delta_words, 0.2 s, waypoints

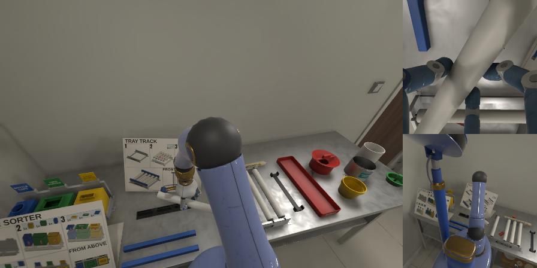R -60 695 409, 1 100 0, 29 0 96, 32, tips 0 -29 146, 17 13 144, -17 14 144. Base. Camera 828, 0 61 79, 100 0 0

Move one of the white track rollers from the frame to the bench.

R left 45 down 20 near 13 ccw 11 close 15t500511496i496494497m504493497
